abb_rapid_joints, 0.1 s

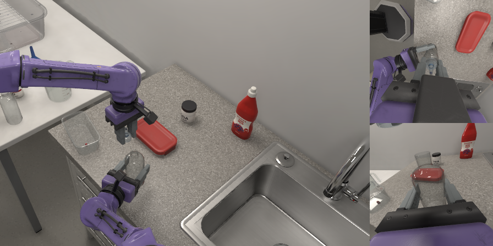R joints 99 25 51 112 -35 74 105, 582 -5 75, 91 37 -17, 38 -93 0, 60. L joints 139 -15 20 64 23 -87 140, 570 21 202, 0 0 -100, 100 -2 0, 28. Torso joints 780. Camera 175 -523 975, 52 44 -73, 71 -70 8
T_ROB_R: MoveAbsJ [98.6,25.2,51.0,111.5,-34.6,74.0,104.6], vmax, fine, tool0;
T_ROB_R: g_MoveTo 60.0;
T_ROB_L: MoveAbsJ [139.3,-15.0,20.1,63.6,23.0,-87.5,140.3], vmax, fine, tool0;
T_ROB_L: g_MoveTo 28.2;
Set_torso [779.9];

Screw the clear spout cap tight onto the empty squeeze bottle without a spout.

T_ROB_R: MoveAbsJ [98.5,25.1,51.0,111.4,-34.5,74.0,104.6], vmax, fine, tool0;
T_ROB_R: g_MoveTo 50.1;
T_ROB_L: MoveAbsJ [135.3,-16.9,22.7,59.4,20.7,-87.3,156.2], vmax, fine, tool0;
T_ROB_L: g_MoveTo 18.2;
